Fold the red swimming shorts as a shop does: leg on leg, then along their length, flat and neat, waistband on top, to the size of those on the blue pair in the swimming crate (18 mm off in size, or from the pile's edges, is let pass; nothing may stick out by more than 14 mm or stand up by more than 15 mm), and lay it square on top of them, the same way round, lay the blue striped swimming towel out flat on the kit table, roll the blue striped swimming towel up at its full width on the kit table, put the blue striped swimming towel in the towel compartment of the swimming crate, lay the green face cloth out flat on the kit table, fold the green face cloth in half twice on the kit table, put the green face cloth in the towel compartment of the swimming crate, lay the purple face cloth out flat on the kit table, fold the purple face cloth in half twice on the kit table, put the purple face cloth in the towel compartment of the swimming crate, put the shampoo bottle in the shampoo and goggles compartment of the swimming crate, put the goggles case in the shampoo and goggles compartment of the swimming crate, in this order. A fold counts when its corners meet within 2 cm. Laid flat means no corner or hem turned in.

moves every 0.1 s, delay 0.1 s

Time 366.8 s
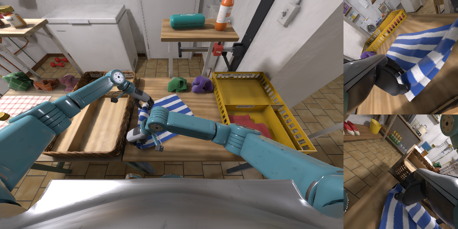C557 R462627296500600500400500498003t516541623i521558625m505560625e556586286 L459631351495600501400496499030t515476624i521430625m504430625e407568291 E500557

Li500507501
Lt500499501i500505501m500504500
Lt500497500i500505500m500505500
Lt500496500i500507499m500505500
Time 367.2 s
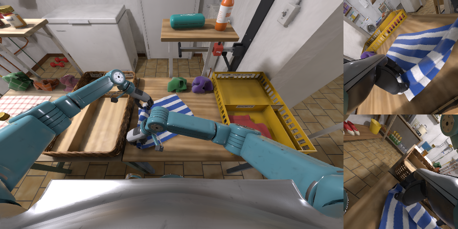C557 R462627296500600500400500498003t516541623i521558625m505560625e556586286 L459631351495600501400495499020t515471624i521436626m504435625e407568291 E500557

L500501500500500501500t500496500m500505500
Lt500496500i500505500m500505500
L500500500t500496500i500504500m500505500
Lt500495500i500505500m500505500
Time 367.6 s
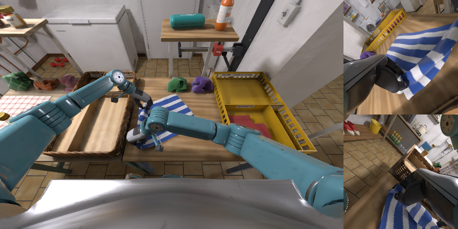C557 R462627296500600500400500498003t516541623i521558625m505560625e556586286 L459631351495600501400495499010t515467624i521442625m504441625e407567291 E500557

Lt500495500i500506500m500506500
Lt500493500i500506500m500506500
R500499500 L500499500t500492499i500508498m500506499
R501497500 L501497500500500499500t500496499i500508498m500507499
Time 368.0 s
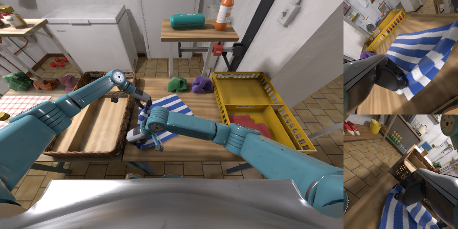C557 R462627296500600500400500498003t516541623i521558625m505560625e556586286 L459631351495600501400495499005t515466626i522446627m504447626e407567291 E500557

R502495500 L503493500500500498500t501487496i499509497m500505497
R504493500 L504489500500500498500t501481494i498511496m501506497
R505491500 L506484500500500498500t502476492i498513495m501507496
R506489500 L508481500
